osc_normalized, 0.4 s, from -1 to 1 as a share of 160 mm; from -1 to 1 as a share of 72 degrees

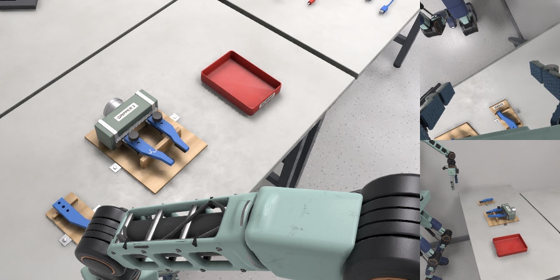R 326 220 1028, 0 0 -100, 0 100 0, 138. Base. Camera 74 263 1845, 48 -35 -81, -54 -84 5

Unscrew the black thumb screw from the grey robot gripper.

[0.000, 0.000, 0.000, 0.000, 0.000, 0.000, -1.00, 0.361, -0.264, 0.000]
